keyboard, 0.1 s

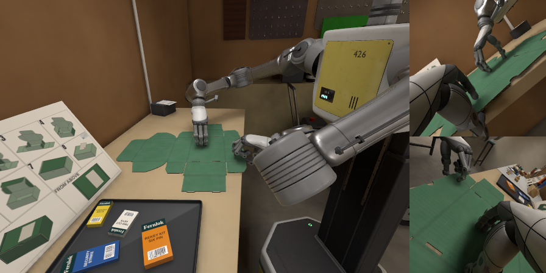R -24 396 809, -1 100 -2, 2 -2 -100, 71, tips 12 8 134, 25 95 135, 6 95 135, -11 95 131. L 118 410 655, -48 86 18, 80 51 -30, 16, tips 16 -28 123, 18 -73 123, 6 -47 80, -11 -43 72. Camera 1263, -2 43 90, 100 4 0

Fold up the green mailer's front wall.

R> z10 L> r2 x1
